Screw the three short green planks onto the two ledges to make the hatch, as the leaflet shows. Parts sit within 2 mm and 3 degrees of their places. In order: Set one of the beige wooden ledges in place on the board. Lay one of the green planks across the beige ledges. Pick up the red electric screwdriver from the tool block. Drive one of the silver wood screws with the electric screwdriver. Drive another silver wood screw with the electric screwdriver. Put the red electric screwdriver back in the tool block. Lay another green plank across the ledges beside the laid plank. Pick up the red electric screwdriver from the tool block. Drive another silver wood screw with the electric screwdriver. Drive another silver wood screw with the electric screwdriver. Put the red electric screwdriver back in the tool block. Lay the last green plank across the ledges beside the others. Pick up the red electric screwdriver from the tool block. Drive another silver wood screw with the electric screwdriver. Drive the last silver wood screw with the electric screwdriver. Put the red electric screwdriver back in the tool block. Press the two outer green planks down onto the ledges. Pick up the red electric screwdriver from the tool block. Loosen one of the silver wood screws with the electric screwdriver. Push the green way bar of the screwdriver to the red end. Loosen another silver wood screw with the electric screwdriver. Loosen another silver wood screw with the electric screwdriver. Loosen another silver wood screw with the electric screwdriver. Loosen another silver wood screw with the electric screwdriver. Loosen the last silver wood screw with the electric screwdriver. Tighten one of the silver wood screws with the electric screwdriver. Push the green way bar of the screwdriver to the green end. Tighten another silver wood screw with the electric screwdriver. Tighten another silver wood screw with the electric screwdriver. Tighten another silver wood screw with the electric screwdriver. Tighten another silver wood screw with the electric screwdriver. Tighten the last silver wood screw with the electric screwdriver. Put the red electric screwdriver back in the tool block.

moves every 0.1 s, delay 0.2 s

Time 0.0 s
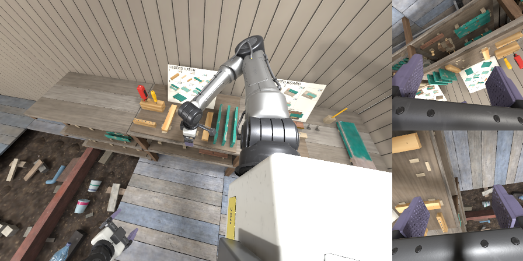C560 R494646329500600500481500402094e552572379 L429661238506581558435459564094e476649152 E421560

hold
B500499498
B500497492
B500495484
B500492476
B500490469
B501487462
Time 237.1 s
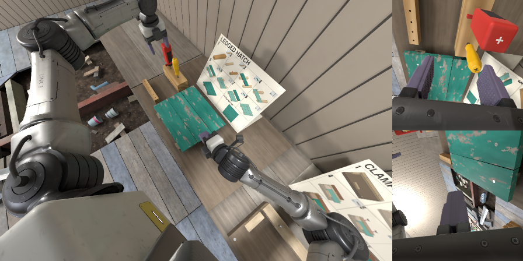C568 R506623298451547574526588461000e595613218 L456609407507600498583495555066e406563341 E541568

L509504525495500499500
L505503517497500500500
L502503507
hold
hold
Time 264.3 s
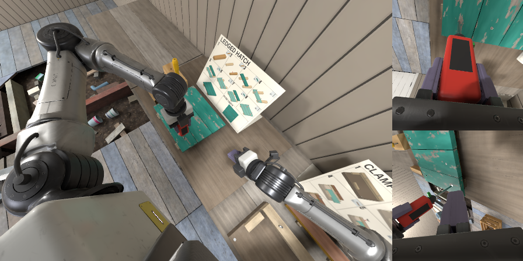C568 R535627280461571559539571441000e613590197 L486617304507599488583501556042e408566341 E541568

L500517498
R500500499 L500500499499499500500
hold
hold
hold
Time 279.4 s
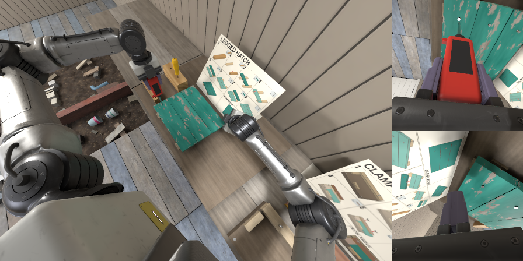C568 R539638324498581559455552427000e587612230 L454611349508599489583500556042e375565324 E541568

R503509504490515504500
R503509505490515504500
R503509505490515504500
R502511507491515504500
R497518517492513503500
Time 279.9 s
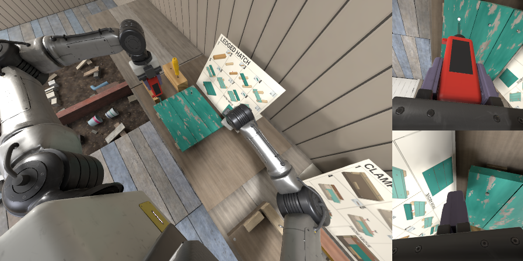C568 R540644326506591540429532437000e578612238 L454611349508599489583500556042e375565324 E541568

R492524527494509502500
R490525528497505501500
R492524523
R496522513
R498519505
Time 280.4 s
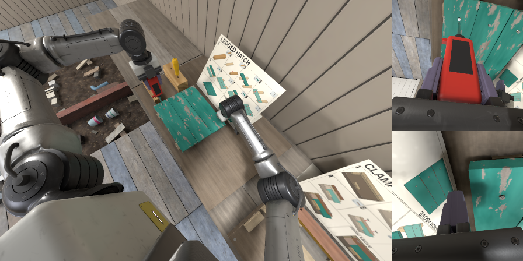C568 R537655337508595530419524446000e566612247 L454611349508599489583500556042e375565323 E541568

R498511500
R496503498
R496500497
R497500498
R497500498
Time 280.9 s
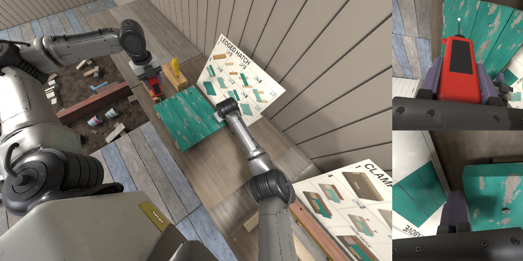C568 R535661338508595530419524446000e561614248 L454611349508599489583500556042e375565323 E541568

R497500499
R498500499
hold
hold
hold
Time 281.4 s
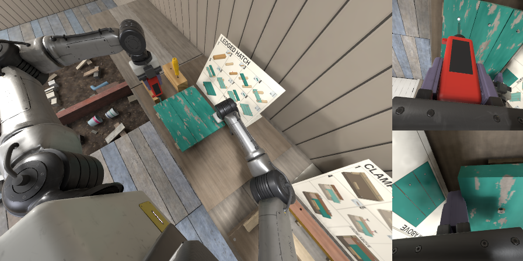C568 R535661338508595530419524446000e561615248 L454611349508599489583500556042e375565323 E541568

R498500499
R497500499
R496501498
hold
hold
hold
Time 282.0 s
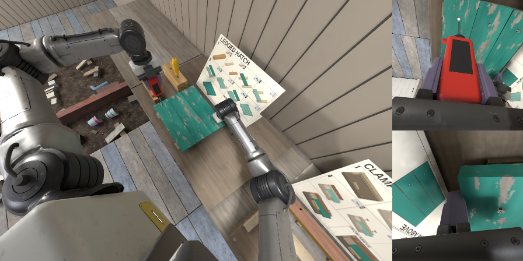C568 R534661338509595530419525446000e561615248 L454611349508599489583500556042e375565323 E541568

R497501499 L499509500
R496501498 L499517499500501501500
L499516499
R497500499 L499509499
R502497501 L498506499
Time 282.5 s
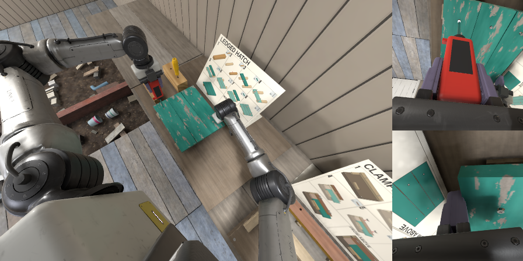C568 R534661337509595531419525446000e561615247 L454616349507599489583500555042e375566324 E541568

R508491502500499501540 L499508499
R510478495500499500540 L499509499
R507468484500498499540 L500509499
R505471469500494498540e531496482 L500511499
R504479455499490498540 L500512498
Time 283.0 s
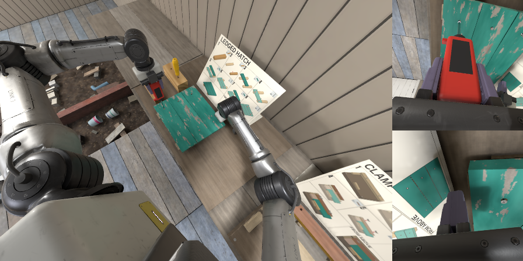C568 R537652335508595531420525445003e566613246 L454617349507599488583501556042e375566324 E541568

R504483449499489497540 L499513498
R503484449499489497540 L499514498
R502485449499489497540 L499515498
R503485448499488497540
R504485448498488497540 L500515497
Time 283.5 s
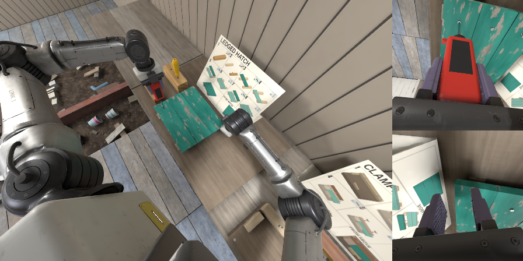C568 R539642310507594533434529430048e584614231 L455618349507599488583501556042e376566324 E541568

R504484449498489497537 L500515497
R503484451499489497500 L499516497
R503486453499490498500
R502489462499492498500 L499516497
R502493474499494498500
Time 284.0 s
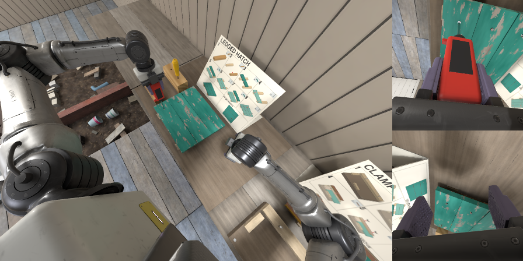C568 R540634287506594533450531419089e595612219 L455618349507599488583501556042e376566324 E541568

R501496486 L500516498
hold
L499516497
hold
hold
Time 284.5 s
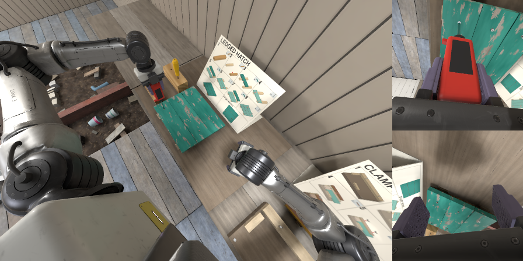C568 R541631278505594533457532416094e599610212 L455619349507599488582501557042e376567324 E541568

hold
hold
hold
hold
hold
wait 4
